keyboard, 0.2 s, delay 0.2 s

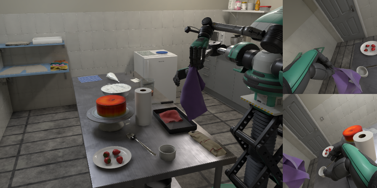R 239 425 1391, -10 40 -91, -99 0 11, 34, tips 15 22 125, 21 71 125, 4 71 125, -12 72 122, -27 74 110. L 250 274 1176, -9 99 -15, 52 17 84, 0, tips 16 -40 125, 21 -52 126, 4 -46 125, -13 -47 121, -28 -49 109. Base. Camera 1594, 0 34 94, 100 1 0

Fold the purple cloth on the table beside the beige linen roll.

R> d1 s13 e2 L> d1 f6 s1 q4
